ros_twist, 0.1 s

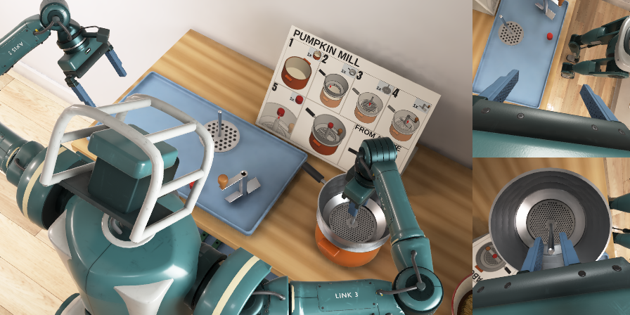R 460 -287 159, 0 0 -100, -99 17 0, 29. L 322 332 286, 4 -50 -87, -100 -8 0, 109. Base. Camera -339 -432 1393, 50 30 -82, 56 -83 3

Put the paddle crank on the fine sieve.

right_twist: {linear: {x: 0.000, y: 0.000, z: 0.000}, angular: {x: 0.00, y: 0.00, z: 0.00}}
right_gripper: {position: 0.034}
left_twist: {linear: {x: 0.000, y: 0.000, z: 0.000}, angular: {x: 0.00, y: 0.00, z: 0.00}}
left_gripper: {position: 0.109}
cmd_vel: {linear: {x: 0.000, y: 0.000}, angular: {z: 0.00}}
